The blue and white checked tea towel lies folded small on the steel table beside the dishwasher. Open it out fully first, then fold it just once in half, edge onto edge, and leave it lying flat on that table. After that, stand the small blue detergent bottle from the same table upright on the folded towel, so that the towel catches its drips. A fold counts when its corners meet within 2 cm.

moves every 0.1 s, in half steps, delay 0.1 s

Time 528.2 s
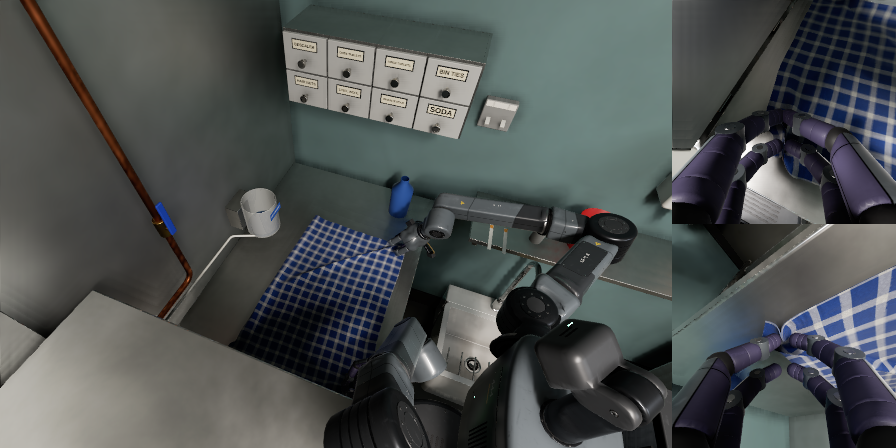C551 R564762443470588536422500437008t522489676i522515676m478512676r478488676e681677386 L516759315438579498498501600000t522505677i522493678m478491676r478510677e515625265

Rt500505500i500494500m500494500r500505500
Rt500505500i500493500m500494500r500505500
Rt500505499i500493499m500494499r500506499
Rt500506499i500492499m500494499r500507499
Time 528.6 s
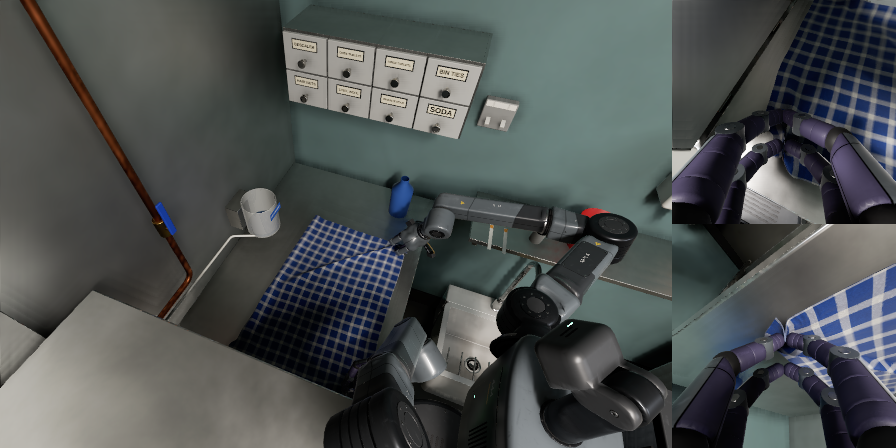C551 R564762443470588536422500437000t522493677i522512677m478507677r478491677e681677386 L516759315438579498498501600000t522505677i522493678m478491676r478510677e515625265

Rt500507496i500489495m500489495r500510495
Rt500517492i500476488m500476488r500523488
Rt500525486i500464479m500465478r500534479
Rt500527485i500462478m500463477r500536478
Rt500526485
hold
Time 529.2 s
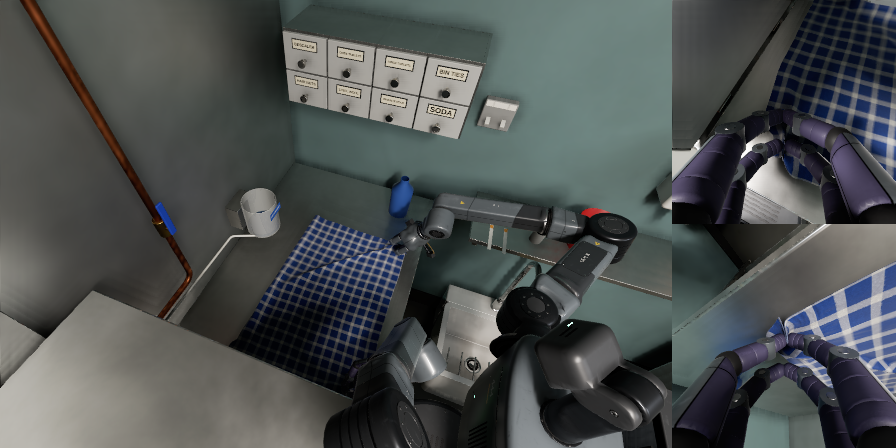C551 R564762443470588536422500437000t522496676i522511677m478505677r478493676e681678386 L516759315439579498498501600000t522505677i522493678m478491676r478510677e515625265

hold
hold
hold
hold
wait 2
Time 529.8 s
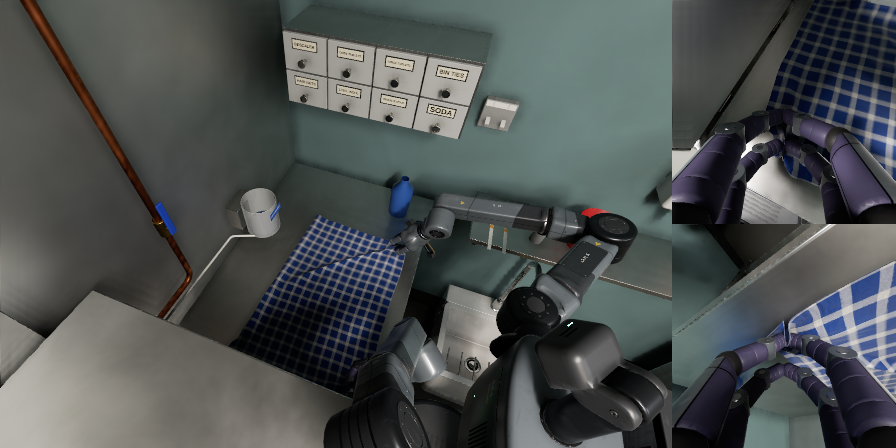C551 R564762443470588536422500437000t522496676i522510676m478505677r478493676e681677386 L516759315438579498498501600000t522505677i522493678m478491676r478510677e515625265

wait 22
Rt500522487i500465480m500466478r500534479
Rt500509493i500480488m500482488r500519488 L501500503
Rt500488499i500504497m500508497r500494497 L503500507
Rt500480501i500518500m500522500r500479500 L505500508
R500498500t500477501i500521501m500522501r500479501 L505500508
Rt500480501i500516502r500484502 L505500508
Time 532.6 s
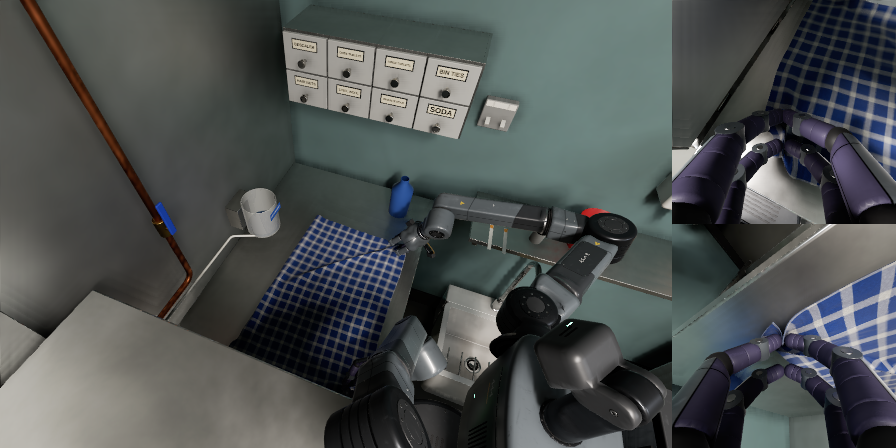C551 R564762443470588536422500437018t522482675i522518675m478518675r478482675e681677386 L516759317438579497498502600000t522505677i522493678m478491676r478510677e515625266

Rt500489500i500509500 L502500508
Rt500499500i500503500m500502500 L502500508
Rt500501500i500499500m500498500r500502500 L505500508
Rt500508498i500488497m500488497r500511497 L505500508
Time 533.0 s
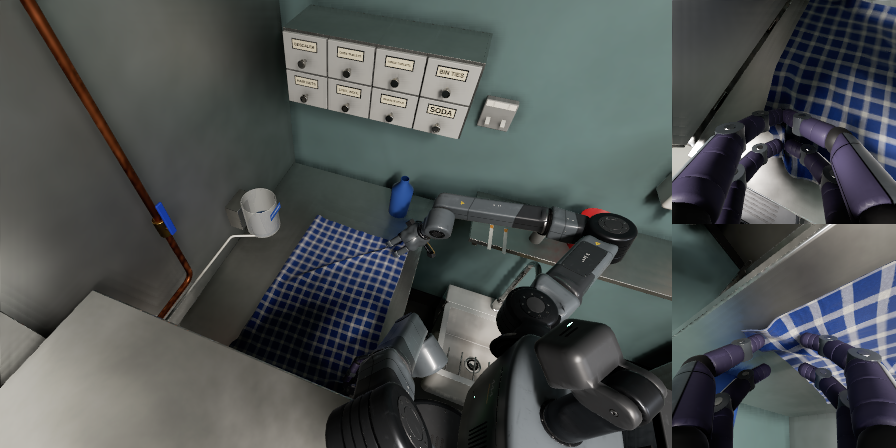C551 R564762443471588537422500437044t522467676i522530676m478529676r478472676e681677386 L517759318438579498498502600000t522505677i522493678m478491676r478510677e516626267

R500498500t500513496i500478493m500479493r500520493 L505500508
Rt500515496i500478493m500479493r500521493 L503500507
Rt500496502i500510503m500511503r500489503 L503500507
R498498499 L503500507
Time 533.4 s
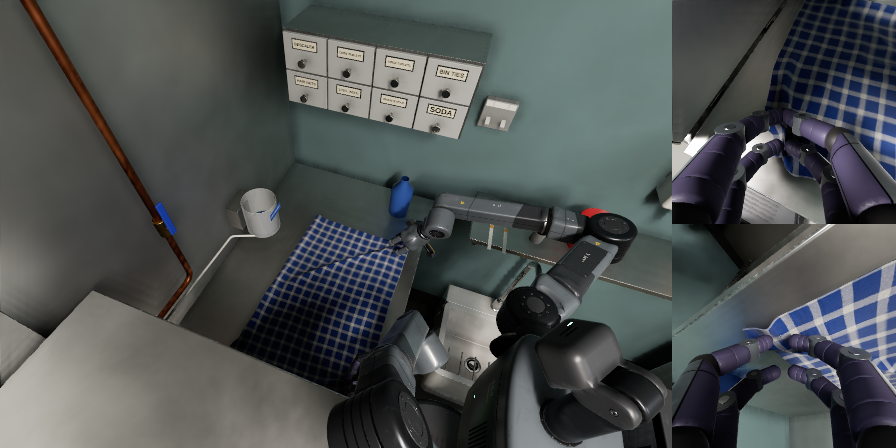C551 R564762443470588537422500437012t522480672i522511670m478510670r478489670e681677386 L518759320438579498498502600000t522505677i522493678m478491676r478510677e516626268

Ri500517505r500483505 L502500504
L501500503
hold
hold
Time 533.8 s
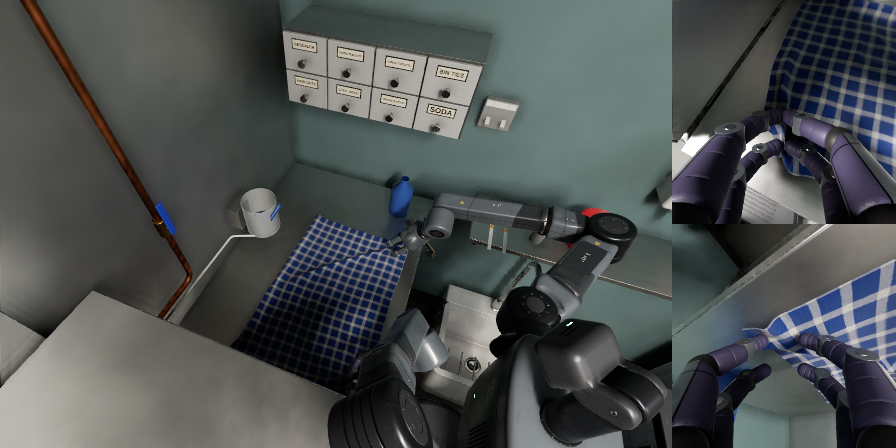C551 R564762443470588537422500437038t522471676i522528676m478528676r478472676e681677386 L518760321438579498498501600000t522505677i522493678m478491676r478510677e516627269

L501500498
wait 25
Rt500497500i500503500m500503500r500496500
R500498500
Rr500497500
R502498501
